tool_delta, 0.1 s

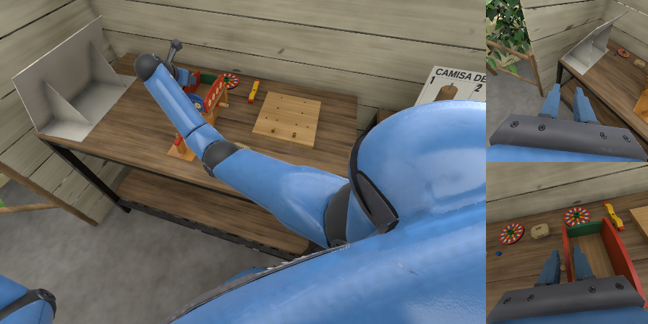R -198 482 702, 23 65 73, 95 0 -31, 28. L -614 359 242, -31 58 76, 93 0 38, 28. Base. Head -32 55. Camera 633, 0 82 57, 100 0 0

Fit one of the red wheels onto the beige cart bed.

R509502478500500501500 L500500500
